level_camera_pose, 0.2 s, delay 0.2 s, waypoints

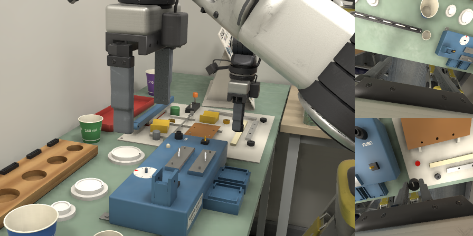R 170 349 1005, 0 100 0, 32 0 95, 27. L -33 149 477, 0 100 0, 31 0 95, 110. Base. Camera 1261, 1 32 95, 100 -4 0
R542587501500600500532500595027 L492537369500600500531500595110 B500500500

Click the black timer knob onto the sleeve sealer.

R531580489500600500531500595017
